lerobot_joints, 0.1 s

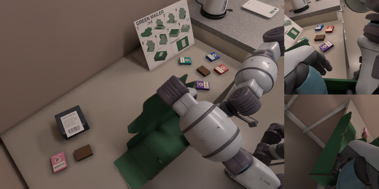R joints 61 -12 -93 86 21 -73 16, 428 428 849, 38 -23 -90, 23 96 -15, 19, tips 21 39 151, 29 78 153, 6 79 153. L joints 18 49 1 98 84 -100 -53, 489 449 925, -27 2 -96, -32 94 11, 98, tips 22 1 153, 30 -118 154, 6 -117 154. Torso joints 554. Base. Camera 352 897 1628, 40 -43 -81, -72 -69 0
{"right_j1.pos": 61.4, "right_j2.pos": -12.0, "right_j3.pos": -93.3, "right_j4.pos": 86.2, "right_j5.pos": 20.9, "right_j6.pos": -73.3, "right_j7.pos": 15.7, "right_grip.pos": 16, "right_thumb_x.pos": 21.1, "right_thumb_y.pos": 39.1, "right_thumb_z.pos": 151.4, "right_index_x.pos": 29.5, "right_index_y.pos": 77.7, "right_index_z.pos": 153.3, "right_middle_x.pos": 5.8, "right_middle_y.pos": 79.3, "right_middle_z.pos": 153.0, "left_j1.pos": 18.1, "left_j2.pos": 49.2, "left_j3.pos": 1.2, "left_j4.pos": 98.0, "left_j5.pos": 84.3, "left_j6.pos": -99.6, "left_j7.pos": -53.1, "left_grip.pos": 82, "left_thumb_x.pos": 21.6, "left_thumb_y.pos": 1.2, "left_thumb_z.pos": 152.9, "left_index_x.pos": 29.6, "left_index_y.pos": -117.6, "left_index_z.pos": 154.1, "left_middle_x.pos": 5.7, "left_middle_y.pos": -117.1, "left_middle_z.pos": 154.3, "t1.pos": 554.2, "forward.pos": 0.0, "left.pos": 0.0, "turn_left.pos": 0.0}

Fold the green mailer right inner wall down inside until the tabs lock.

{"right_j1.pos": 62.1, "right_j2.pos": -14.6, "right_j3.pos": -93.2, "right_j4.pos": 81.1, "right_j5.pos": 23.9, "right_j6.pos": -73.6, "right_j7.pos": 12.5, "right_grip.pos": 16, "right_thumb_x.pos": 21.4, "right_thumb_y.pos": 39.6, "right_thumb_z.pos": 151.3, "right_index_x.pos": 29.5, "right_index_y.pos": 77.6, "right_index_z.pos": 153.3, "right_middle_x.pos": 5.8, "right_middle_y.pos": 79.4, "right_middle_z.pos": 153.0, "left_j1.pos": 18.1, "left_j2.pos": 49.2, "left_j3.pos": 1.2, "left_j4.pos": 97.9, "left_j5.pos": 84.3, "left_j6.pos": -99.6, "left_j7.pos": -53.2, "left_grip.pos": 82, "left_thumb_x.pos": 21.6, "left_thumb_y.pos": 1.4, "left_thumb_z.pos": 152.9, "left_index_x.pos": 29.6, "left_index_y.pos": -117.4, "left_index_z.pos": 154.1, "left_middle_x.pos": 5.7, "left_middle_y.pos": -117.4, "left_middle_z.pos": 154.1, "t1.pos": 554.2, "forward.pos": 0.0, "left.pos": 0.0, "turn_left.pos": 0.0}
